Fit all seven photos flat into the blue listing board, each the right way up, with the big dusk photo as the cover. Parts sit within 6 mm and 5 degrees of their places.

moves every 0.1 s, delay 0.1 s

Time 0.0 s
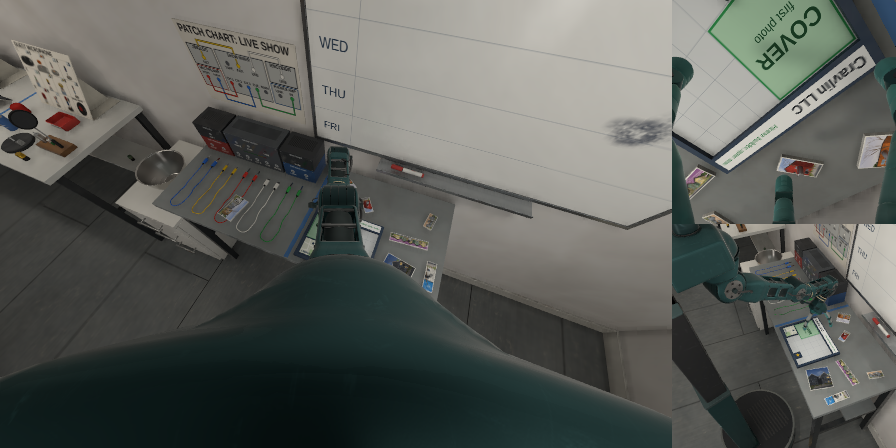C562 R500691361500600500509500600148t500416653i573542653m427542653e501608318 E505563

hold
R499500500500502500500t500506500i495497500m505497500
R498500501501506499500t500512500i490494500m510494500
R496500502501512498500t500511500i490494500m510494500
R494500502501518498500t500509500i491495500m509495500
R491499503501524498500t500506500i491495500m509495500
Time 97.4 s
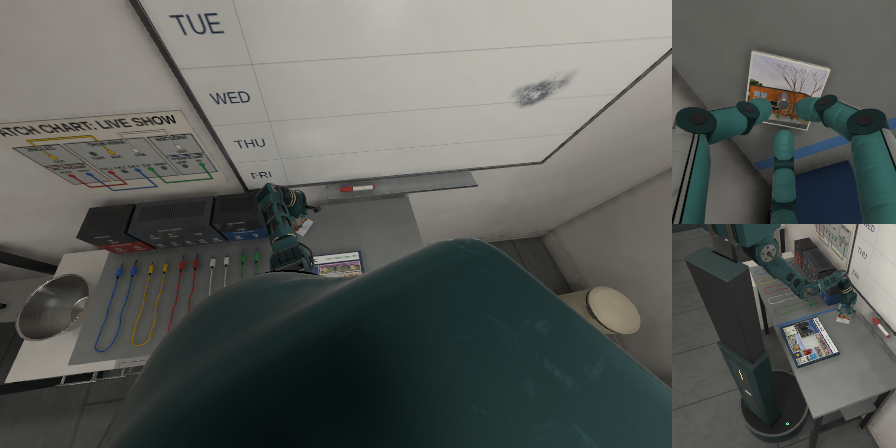C562 R462702361500600500426500433024t500480652i517510653m482510653e473630289 E461563

R500513501
R500513500
R500512500i499499500
R500507500t500505500i495497500m505497500
R499503501
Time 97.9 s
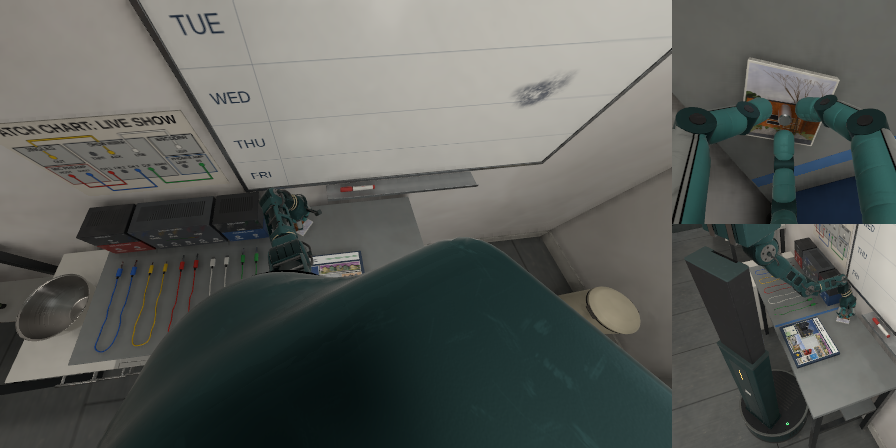C562 R462708361500600499426500433024t500480652i517510653m482510653e472628292 E461563

R499502501t500505500i495497500
R499502500t500505500i495497499m505497499
R499502500t500505500i495497499m505497499
Rt500505500i497498500m505497500
R500501500t500501499i498499499m501499499
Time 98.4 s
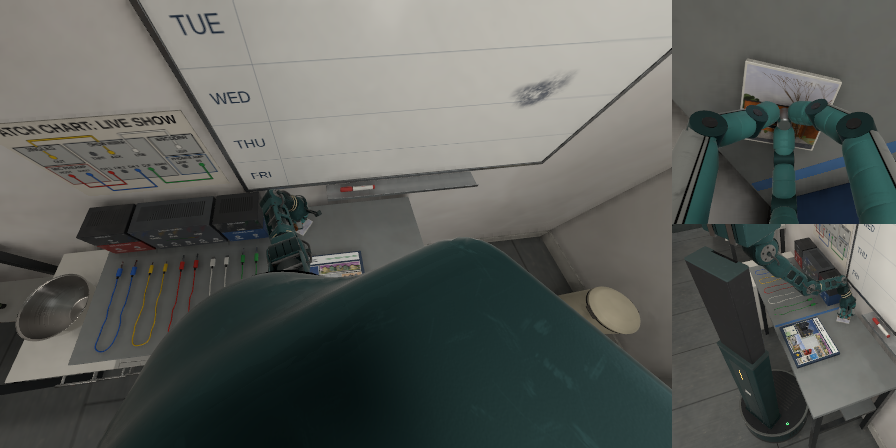C562 R462710362500600500426500433010t500487653i511506653m488507653e471627293 E461563

Rt500513493i482489488m517490489
Rt500524483i468482473m530483474
R500501500t500530477i462478463m537479464
Rt500529479i463479465m536479466
hold
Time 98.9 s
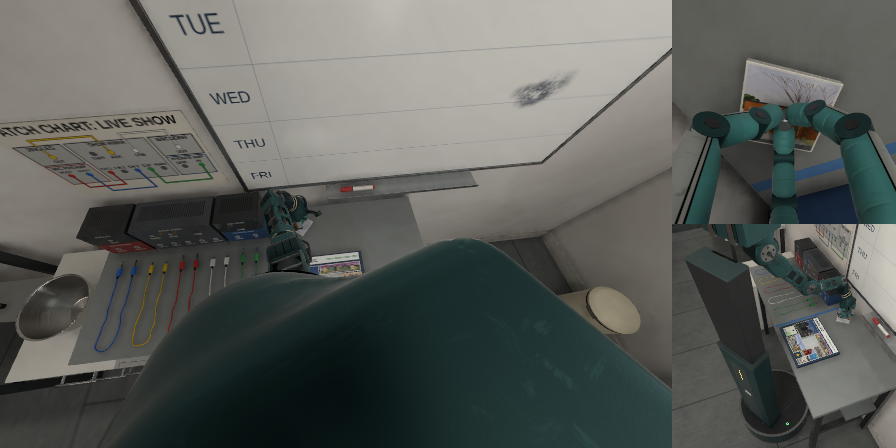C562 R462710361500600500426500433005t500490651i509505652m490506651e471627293 E461563

R500494500
R500486500
R501480499500506500500
R501476498500514500500
R505475490500522500500
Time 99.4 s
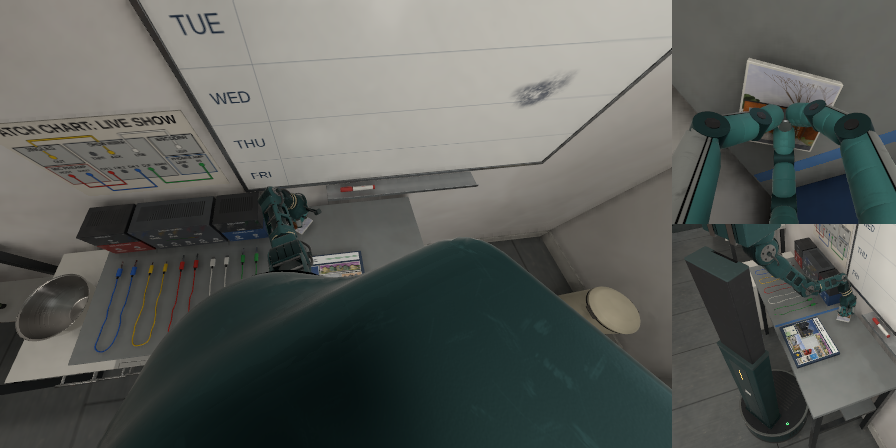C562 R462705361500600500423500436005t500491651i509505652m490506651e472629291 E461563

R512474480499527500500
R518479469500530501500
R520486464503533503500
R519493466506534506500
R515496474510533509500
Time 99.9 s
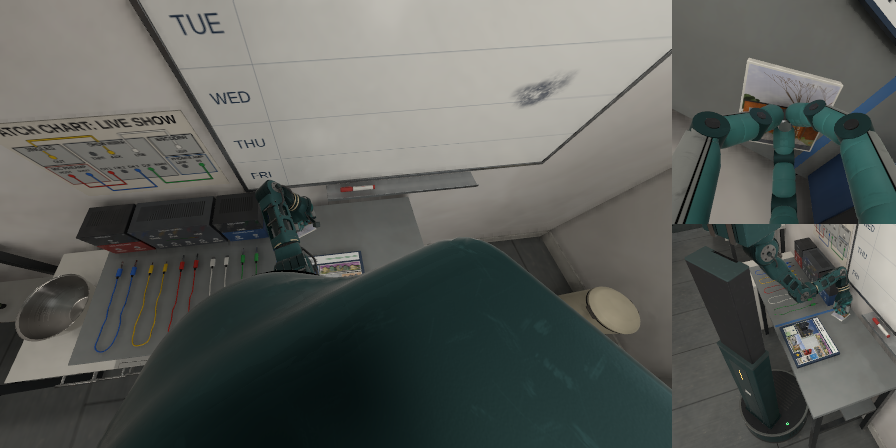C562 R468693350498600503402498480005t500491651i509505652m490506651e476635283 E461563

R511497482513531511500
R508497487514529513500
R506497491513529514500t500527481i463480465m536480466
R505496493513529515500
R505495493512529516500
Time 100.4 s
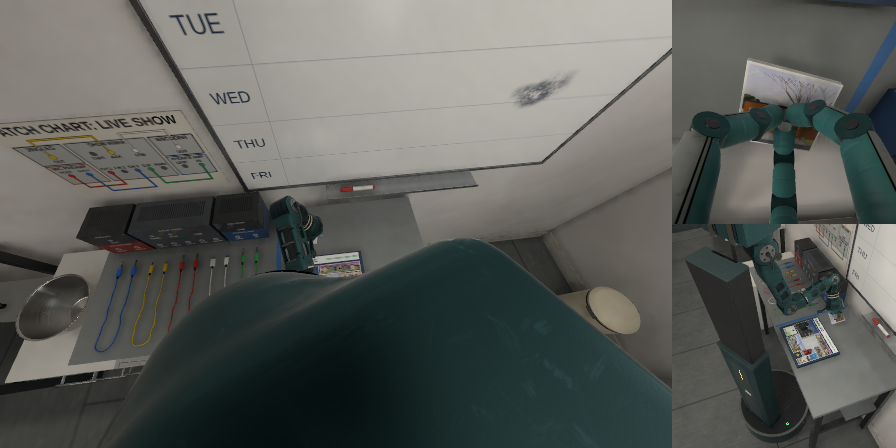C562 R473691341485594531409475534005t500491651i509505652m490506651e485642267 E461563

R505495493510530516500
R504496493508530516500
R503497493506531517500
R503497493504531517500i463480464m537480466
R503498493501531517500i463480464m537480466
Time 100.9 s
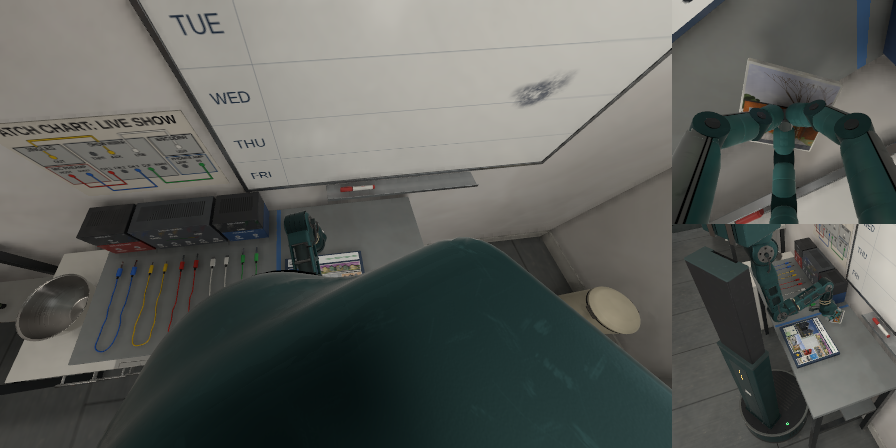C562 R475688338484581556451444567005t500491651i509505652m490506651e489645254 E461563

R503499492499531516500i463480464m537480466
R503500492497532516500i463480464m537480466
R503501492495532516500i463480464m537481466
R504501491493531515500i463480465m537481466
R503502491491531514500i463480465m537481466
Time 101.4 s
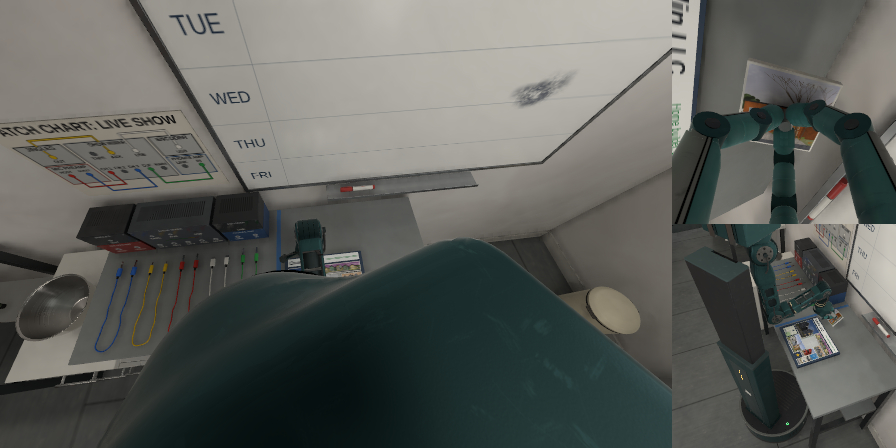C562 R477688334496580560514441579005t500491651i509505652m490506651e491645249 E461563

R503503491490531514500i463480465m537481466
R504505490488530513500i462480464m537481465
R505506487486530512500i462480464m537481465
R505506486485530512500i462480464m537481465
R506506485484529511500i462480464m537481466
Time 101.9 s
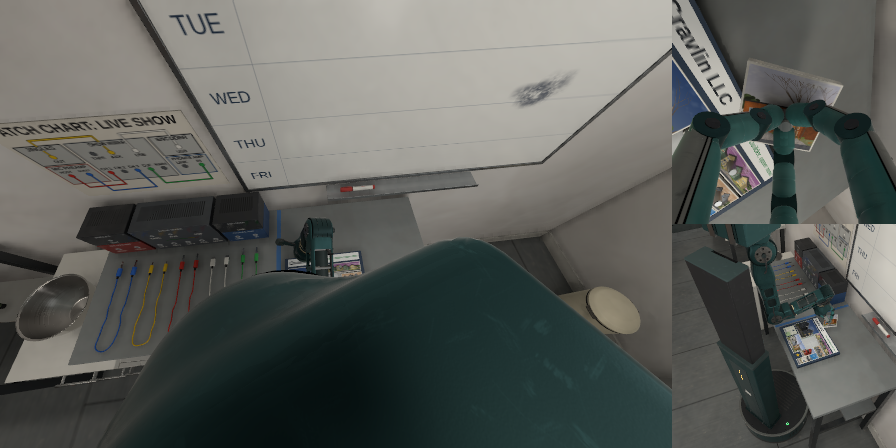C562 R480690327505591542569466564005t500491651i509505652m490506651e491645250 E461563

R508506484482529510500t500526482i462480464m537481466
R510506482481529509500i462480464m537481466
R516506474484528507500i462480464m537481466
R523506463488525505500i462481464m537481466
R526508457492522503500i462481464m537481466
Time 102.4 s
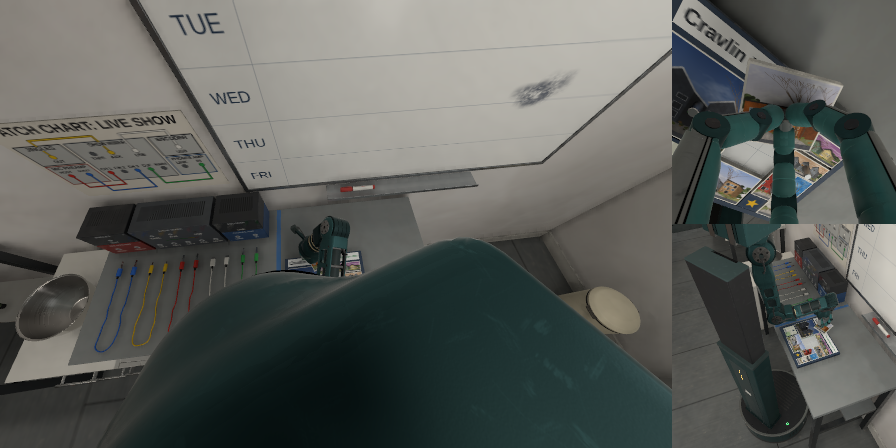C562 R485694316502600510597496523005t500491651i509505652m490506651e492645250 E461563

R525510458495519501500i462481464m537481466
R518512468497516500500i462481464m537481465
R511513481499515500500i462481464m538481465
R505513491500511499500i462481464m538481465
R501512496i462481464m538481465
